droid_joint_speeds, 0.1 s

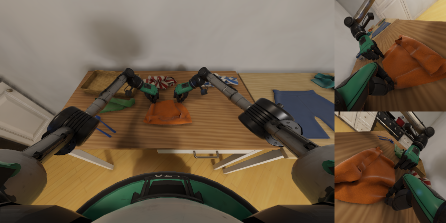R joints 57 16 -54 43 91 -70 -82, 560 -76 837, 0 8 -100, 0 100 8, 0, tips 14 35 125, 17 47 124, 6 44 73, -10 40 65, -21 39 59. L joints 51 14 -38 46 77 -76 -82, 555 84 836, 0 -8 -100, 0 100 -8, 0, tips 12 -42 125, 17 -50 125, 6 -44 68, -10 -40 60, -21 -40 54. Torso joints 330. Base. Head 0 52. Camera 94 0 1376, 58 0 -82, 0 -100 0

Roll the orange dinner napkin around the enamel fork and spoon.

[0.00, 0.01, 0.01, -0.01, 0.00, -0.01, -0.02, 1.00, 0.000, 0.000, 0.000, 0.000, 0.000, 0.000, 0.000, 0.001, -0.017, 0.000, 0.000, -0.011, 0.006, 0.006, -0.011, -0.03, 0.04, 0.01, 0.05, 0.01, -0.01, 0.00, 1.00, 0.000, 0.000, 0.000, 0.000, 0.000, 0.000, 0.000, 0.000, -0.018, 0.001, -0.009, -0.013, -0.003, -0.008, -0.011, 0.000, 0.000, 0.000, 0.00, 0.00, 0.00]
